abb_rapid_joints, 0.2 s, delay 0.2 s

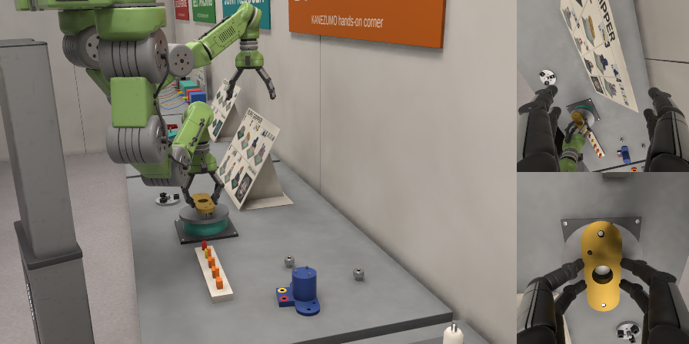R joints -51 -9 52 64 129 136 15, 342 129 97, 0 0 -100, -97 25 0, 49, tips 18 -33 146, 18 32 146, -18 32 146, -18 -33 146. L joints 11 35 71 12 107 162 -120, 610 296 363, 0 0 -100, 81 -59 0, 126, tips 18 74 147, 18 -74 147, -18 -74 147, -18 74 147. Torso joints 835. Base. Camera -228 -1253 645, 46 84 -30, 87 -49 -3
T_ROB_R: MoveAbsJ [-51.4,-9.1,51.8,64.1,129.3,135.8,15.3], vmax, fine, tool0;
T_ROB_R: g_MoveTo 48.8;
T_ROB_R: Set_thumb [18.5,-32.9,146.3];
T_ROB_R: Set_index [18.4,32.0,146.3];
T_ROB_R: Set_middle [-18.4,32.1,146.3];
T_ROB_R: Set_ring [-18.4,-32.8,146.4];
T_ROB_L: MoveAbsJ [10.6,35.4,70.8,11.8,107.3,162.5,-119.7], vmax, fine, tool0;
T_ROB_L: g_MoveTo 126.1;
T_ROB_L: Set_thumb [18.4,74.0,146.6];
T_ROB_L: Set_index [18.4,-74.1,146.5];
T_ROB_L: Set_middle [-18.4,-74.1,146.5];
T_ROB_L: Set_ring [-18.4,74.1,146.5];
Set_torso [834.9];
Set_base [0.0,0.0,0.0];

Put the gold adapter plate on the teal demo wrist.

T_ROB_R: MoveAbsJ [-51.5,-8.3,49.0,64.4,131.5,132.7,17.5], vmax, fine, tool0;
T_ROB_R: g_MoveTo 34.3;
T_ROB_R: Set_thumb [18.4,-21.4,143.5];
T_ROB_R: Set_index [18.4,16.3,142.5];
T_ROB_R: Set_middle [-18.4,16.3,142.5];
T_ROB_R: Set_ring [-18.4,-16.1,142.5];
T_ROB_L: MoveAbsJ [10.7,35.3,70.9,11.7,107.4,162.5,-119.7], vmax, fine, tool0;
